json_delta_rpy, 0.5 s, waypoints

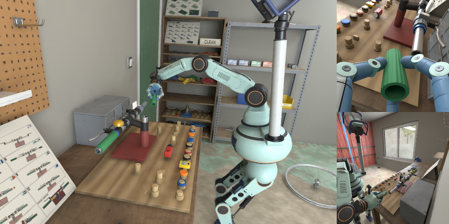R 568 43 1037, -18 91 -37, 96 8 -26, 25, tips 0 -18 145, 19 11 146, -19 11 146. Base. Camera 260 1272 1410, 16 -93 -34, -98 -19 5

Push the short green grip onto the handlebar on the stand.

{"arm": {"position": {"x": 55.6, "y": -13.8, "z": -10.0}, "rotation": {"roll": 23.7, "pitch": -12.4, "yaw": -9.5}, "grip": 0.07, "thumb": {"thumb_x": 0.0, "thumb_y": 17.8, "thumb_z": -9.6}, "index": {"index_x": -24.2, "index_y": -12.9, "index_z": -14.0}, "middle": {"middle_x": 24.9, "middle_y": -13.9, "middle_z": -15.0}}, "base": {"forward": 0.0, "left": -0.1, "turn_left": 0.0}}
